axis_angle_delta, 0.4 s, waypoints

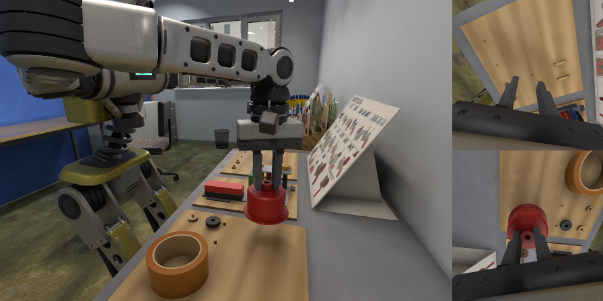R 491 -177 131, 0 0 -100, -94 -35 0, 22. L 404 290 121, 0 1 -100, 85 -53 -1, 33. Base. Camera 542 -583 323, -29 91 -30, 95 30 -2

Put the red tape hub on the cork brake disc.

right position: -0.3 14.0 5.8; rotation: 0.62 -0.76 -0.19 0.1; gripper: 0.0
left position: 0.0 0.0 0.0
base: 0.0 0.0 0.0
